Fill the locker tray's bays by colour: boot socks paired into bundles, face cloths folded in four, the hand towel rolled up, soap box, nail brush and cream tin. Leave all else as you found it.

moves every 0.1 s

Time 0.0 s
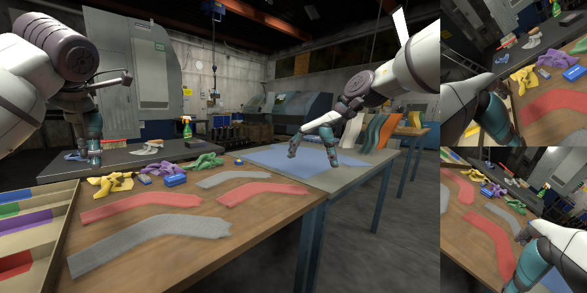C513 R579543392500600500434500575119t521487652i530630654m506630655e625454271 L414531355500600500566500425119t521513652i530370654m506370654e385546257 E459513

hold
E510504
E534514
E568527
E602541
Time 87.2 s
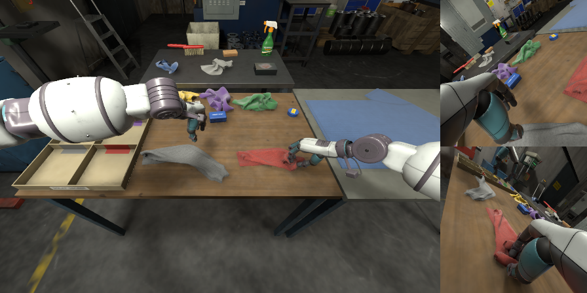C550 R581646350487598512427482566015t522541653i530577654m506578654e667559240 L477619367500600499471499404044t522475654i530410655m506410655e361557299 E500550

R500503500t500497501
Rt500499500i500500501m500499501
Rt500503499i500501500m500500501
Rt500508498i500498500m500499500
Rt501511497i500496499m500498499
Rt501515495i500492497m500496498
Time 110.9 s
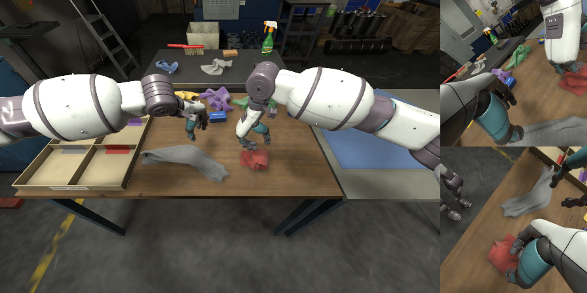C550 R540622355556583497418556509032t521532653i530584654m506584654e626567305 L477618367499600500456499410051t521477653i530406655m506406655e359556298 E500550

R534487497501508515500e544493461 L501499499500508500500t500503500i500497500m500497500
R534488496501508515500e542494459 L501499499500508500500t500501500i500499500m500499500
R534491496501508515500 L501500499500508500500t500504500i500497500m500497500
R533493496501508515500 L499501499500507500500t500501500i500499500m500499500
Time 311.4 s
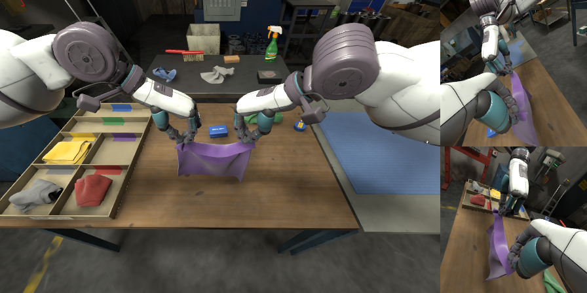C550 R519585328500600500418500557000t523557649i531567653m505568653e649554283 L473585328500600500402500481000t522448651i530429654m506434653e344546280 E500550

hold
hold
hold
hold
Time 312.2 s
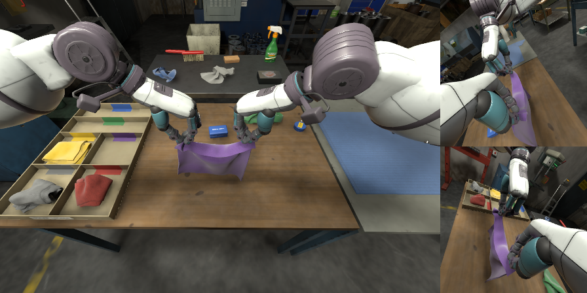C550 R519585328500600500418500557000t523557649i531567653m505568653e649554283 L473585328500600500402500481000t522448651i530429654m506434653e344546280 E500550

hold
R500503502 L501503503
R500507505 L501507506500500501500
R501512508 L502513509
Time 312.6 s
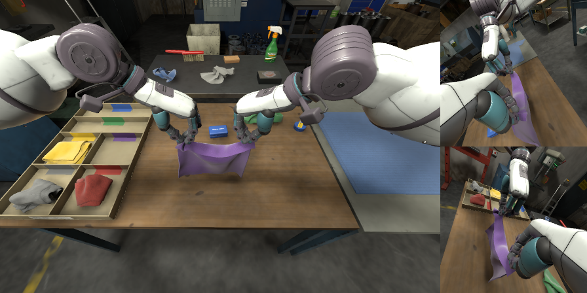C550 R519586329500600500418500557000t523557649i531567653m505568653e649555284 L473586330500600500402500481000t522448651i530429654m506434653e345546281 E500550

R501516510 L502516510
R501517511 L501517511
R501517512 L500516513
R501516512 L500516514
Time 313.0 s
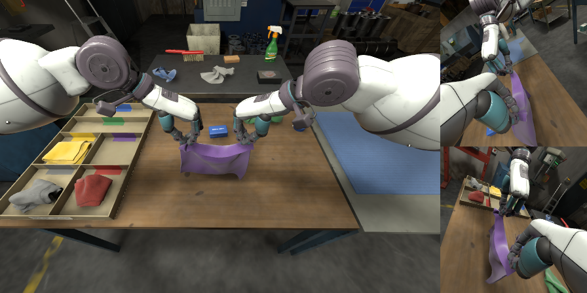C550 R520593333500600499418500557000t523557649i531567653m505568653e648558283 L473593334499600500402499481000t522448651i530429654m506434653e347549283 E500550

R500515514 L501517515
R500514515 L500515516
R500514516 L500514516e504503504
R500514517 L499513516
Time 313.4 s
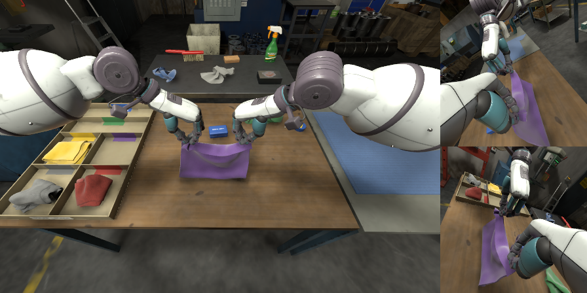C550 R520599339500600499418500557000t523557649i531567653m505568653e647561284 L473599340499600499402499481000t522448651i530429654m506434653e349552285 E500550

R500513518 L500514517
R500515516 L499517516
R500513516 L500515517
R500513516 L500514516
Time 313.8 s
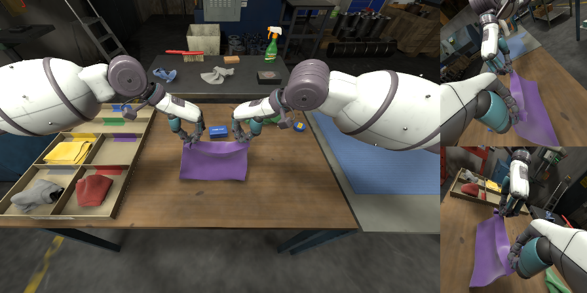C550 R520605346500600499418500557000t523557649i531567653m505568653e645564286 L473606347499600500402499481000t522448651i530429654m506434653e351556288 E500550

R501514516 L500515516
R500514516 L500515515
R500515516 L500515515
R500515515 L500514516
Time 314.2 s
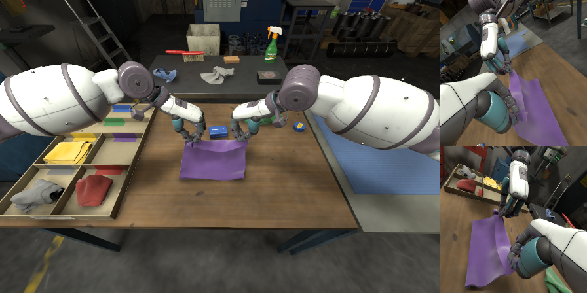C550 R520611353500600499418500557000t523557649i531567653m505568653e643567288 L473612354499600500402499481000t522448651i530429654m506434653e353559290 E500550

R500514515 L499513516e505503506
R501514515e496503505 L500513515
R501514515 L501513515
R501515515 L501514515
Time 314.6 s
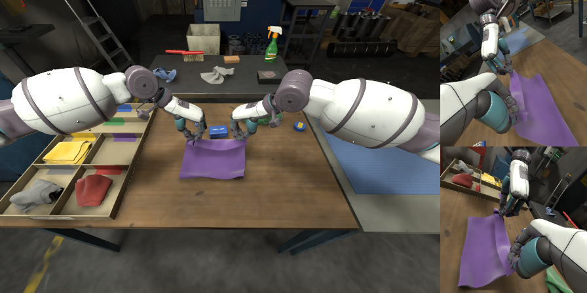C550 R520616359500600499418500557000t523557649i531567653m505568653e641568289 L474617360499600499402499481000t522448651i530429654m506434653e356560293 E500550

R500515515 L500514516
R499513512 L500513512
R499509509 L501509508
R500505504 L500504504
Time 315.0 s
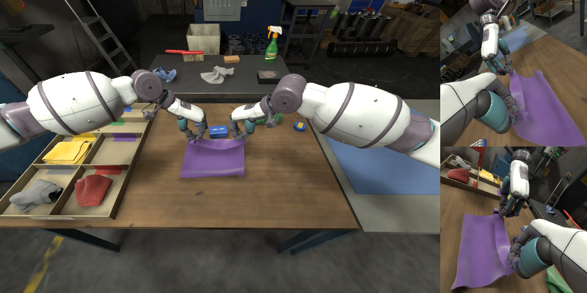C550 R520622363500600499418500557000t523557649i531567653m505568653e639571291 L474622365499600499402499481000t522448651i530429654m506434653e359563295 E500550

hold
R500500500
hold
hold
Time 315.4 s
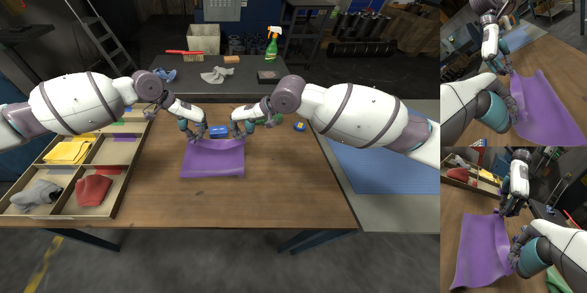C550 R520622364500600500418500557000t523557649i531567653m505568653e639571291 L474622365499600500402499481000t522448651i530429654m506434653e359563295 E500550

hold
R500500503 L500500503
R500500507 L500501506
R500501512 L500502511
R500503515 L500502515
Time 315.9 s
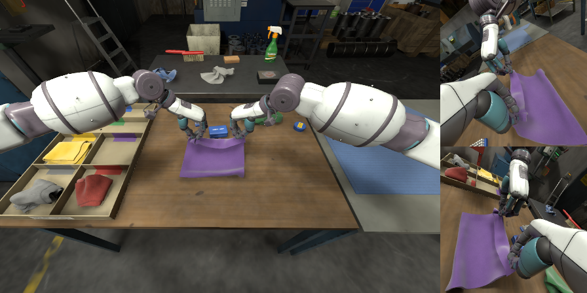C550 R520622367500600500418500557000t523557649i531567653m505568653e638572292 L474623367499600500402499481000t522448651i530429654m506434653e360564296 E500550

R500503516 L499502517e507499507
R500502516 L499502517e506498507
R500501516 L499502516
R500502516 L500502515
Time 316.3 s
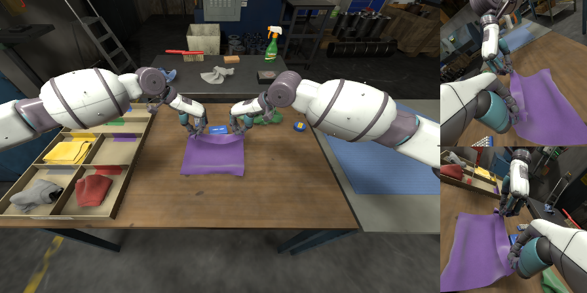C550 R520623373500600499418500557000t523557649i531567653m505568653e635572295 L473624374499600500402499481000t522448651i530429654m506434653e363563299 E500550

R501501517 L500501516
R501502516 L499501516
R500502513e495497506 L499501512
R499501510 L500500508
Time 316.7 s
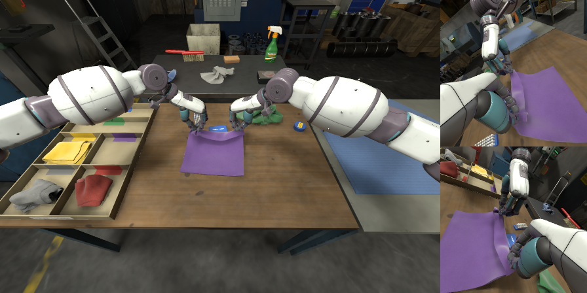C550 R520624379500600499418500557000t523557649i531567653m505568653e633572297 L473624380499600500402499481000t522448651i530429654m506434653e366564302 E500550

L499500505
hold
R501499500 L500500500
hold
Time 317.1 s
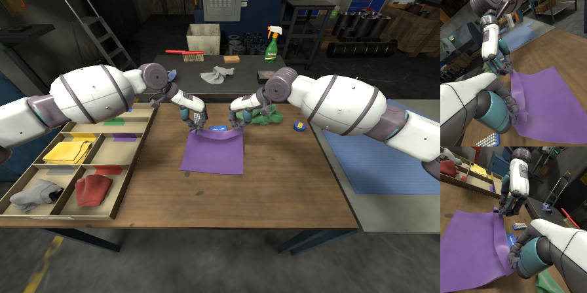C550 R520624381500600500418500557000t523557649i531567653m505568653e632572298 L473624381499600500402499481000t522448651i530429654m506434653e366565302 E500550

hold
hold
R499500496 L498500496
R497500492500501500500 L497499492500501500500
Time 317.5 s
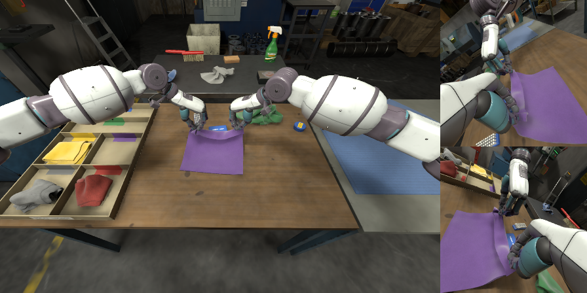C550 R520624380500600500418500557000t523557649i531567653m505568653e632572298 L473624380499600500402499481000t522448651i530429654m506434653e366564302 E500550

R495500487500503500500 L495499486500503499500
R494500483500504500500 L494500482500504499500
R495501481500504500500 L494502480500504500500e488498489
R495502480500503500500 L494502481500503500500e489497490
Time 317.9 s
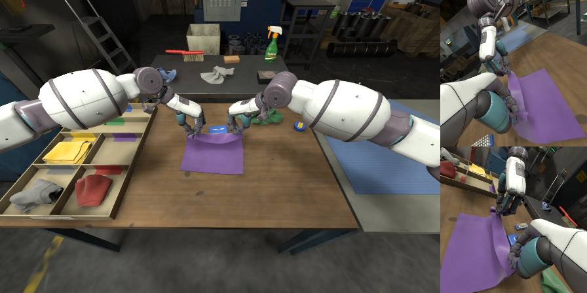C550 R518624373500600500421500561000t523557649i531567653m505568653e634572296 L470624373500600501401500486000t522448651i530429654m506434653e362564298 E500550

R495503481500503500500 L496502482500503500500e491498490
R495504482500504500500 L496503483499503500500e492500490
R496504483 L496503483499503500500e492501491
R497506483500502500500 L496506483499503500500e492502491
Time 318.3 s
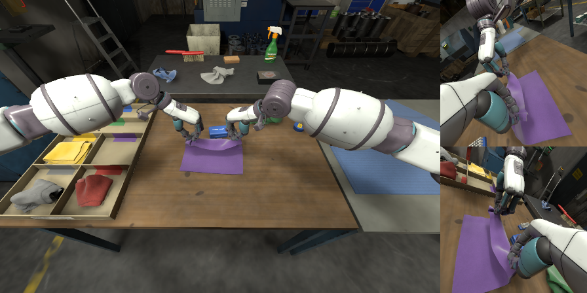C550 R516626366500600500423500564000t523557649i531567653m505568653e636574293 L469626366500600500401500490000t522448651i530429654m506434653e358564294 E500550

R498507484 L497507484e492502491
R498508484 L497507485e492501491
R499513482 L499511483e493503491
R499513483 L499510484
